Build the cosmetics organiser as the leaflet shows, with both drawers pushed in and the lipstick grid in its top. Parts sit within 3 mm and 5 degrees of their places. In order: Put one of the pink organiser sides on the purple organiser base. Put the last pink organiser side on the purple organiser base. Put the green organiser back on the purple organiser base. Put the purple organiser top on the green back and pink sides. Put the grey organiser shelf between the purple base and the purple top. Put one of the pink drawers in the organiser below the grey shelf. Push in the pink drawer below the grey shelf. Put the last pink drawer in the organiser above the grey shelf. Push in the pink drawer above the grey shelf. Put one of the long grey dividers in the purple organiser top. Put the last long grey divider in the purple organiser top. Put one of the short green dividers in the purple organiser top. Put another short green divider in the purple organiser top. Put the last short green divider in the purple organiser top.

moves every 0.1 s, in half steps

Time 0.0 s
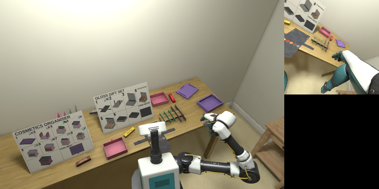C544 R598743429500600500478500598096t515488623i521606624m504606625r487607622l472604602e639752363

R496494497
E490502
E465507
E431515
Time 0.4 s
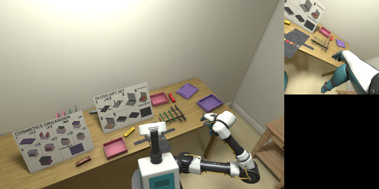C544 R598743429500600500478500598096t515488623i521606624m504606625r487607622l472604602e639752362

E399521
E380525
E380525
E397522
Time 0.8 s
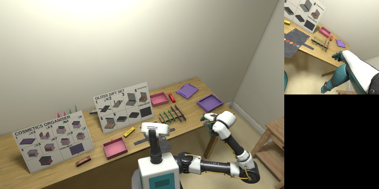C544 R598743429500600500478500598096t515488623i521606624m504606625r487607622l472604602e639752362

E430515
hold
hold
hold
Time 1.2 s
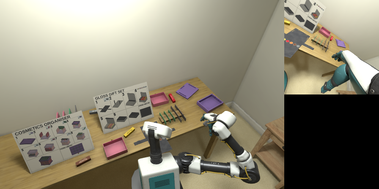C544 R598743429500600500478500598096t515488623i521606624m504606625r487607622l472604602e639752362

hold
hold
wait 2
B500502503
B501506512
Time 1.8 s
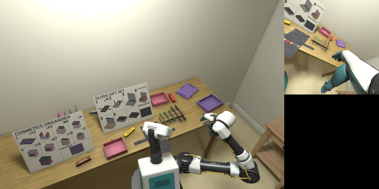C544 R597743429500600500478500597096t515488623i521606624m504606625r487607622l472604602e639752363

B502511523
B502516533
B502521543
B503526552
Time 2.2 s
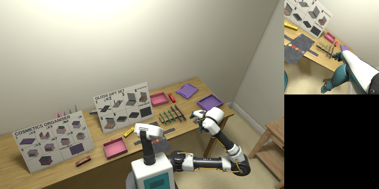C544 R583743435500600500469500595096t515488623i521606624m504606625r487607622l472604602e630752372

B503531560
B503534568
B503536573
B503539577
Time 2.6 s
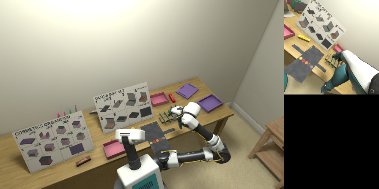C544 R546743443500600500449500586096t515488623i521606624m504606625r487607622l472604602e609752390

B503540580
B503540581
B503540581
B503539578
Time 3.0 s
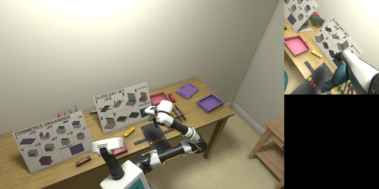C544 R505743442500600500430500571096t515488623i521606624m504606625r487607622l472604602e580752406

B503538575
B503535571
B503532564
B503528556
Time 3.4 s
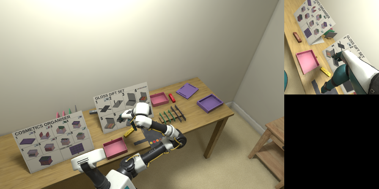C544 R475743435500600500418500557096t515488623i521606624m504606625r487607622l472604602e551752414

B502523547
B502519538
B502514528
B501508517
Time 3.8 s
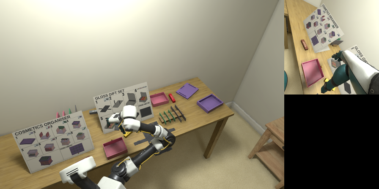C544 R457743427500600500412500547096t515488623i521606624m504606625r487607622l472604602e534752416

B501503508
B505502510
B512503522
B520506538
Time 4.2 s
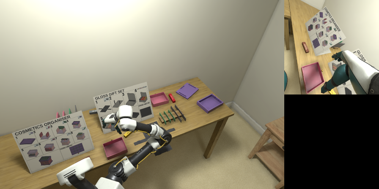C544 R448743426499600500409500542096t515488623i521606624m504606625r487607622l472604602e527752418

B527509552
B532511562
B535512569
B537512572
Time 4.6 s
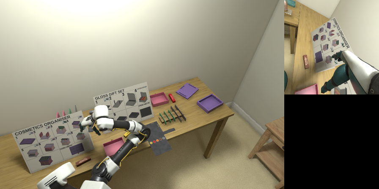C544 R413743422500600500403500524096t515488623i521606624m504606625r487607622l472604602e496752427

B537512573
B534511567
B530510558
B525508548
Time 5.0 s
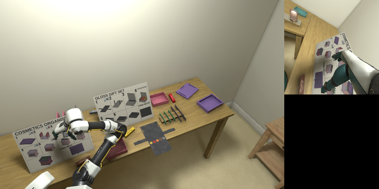C544 R379743410500600500400500506096t515488623i521606624m504606625r487607622l472604602e458752432

B517505533
B508503518
hold
hold
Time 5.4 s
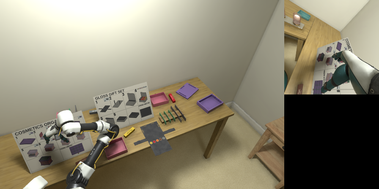C544 R372743407500600500400500501096t515488623i521606624m504606625r487607622l472604602e446752432

hold
hold
hold
hold
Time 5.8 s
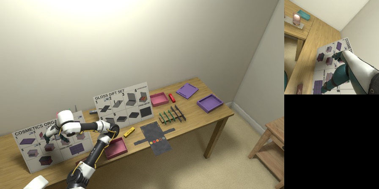C544 R372743407500600500400500501096t515488623i521606624m504606625r487607622l472604602e446752432

hold
hold
R501490496e490502510
R503482497e489496511
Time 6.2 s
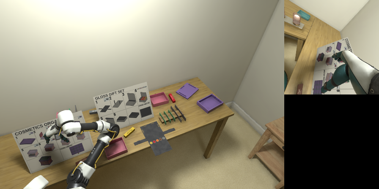C544 R372742407500600500400500501096t515488623i521606624m504606625r487607622l472604602e446752432

R504474496e486490517
R506468494e479488524
R504462496501500501500e469484531
R501456496e458482537
